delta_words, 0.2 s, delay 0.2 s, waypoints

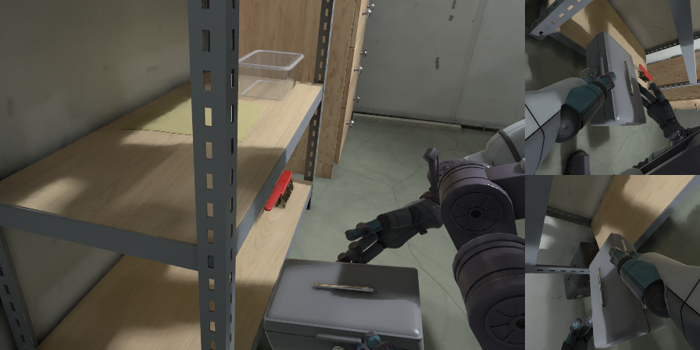R 259 444 558, -27 2 -96, -74 63 22, 37, tips 72 128 92, 37 178 119, 7 192 122. L 274 459 377, 63 4 78, 66 -55 -51, 34, tips 72 -128 92, 37 -177 120, 7 -189 127. Camera 757, 2 45 89, 100 -4 0

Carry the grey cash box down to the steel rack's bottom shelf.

R down 27 near 21 tipnear 6 ccw 6 tipleft 2 close 16t501500500i496493507m506463530 L right 6 down 29 away 13 tipaway 3 cw 6 tipleft 1 close 15t501500500i515510508m500500499
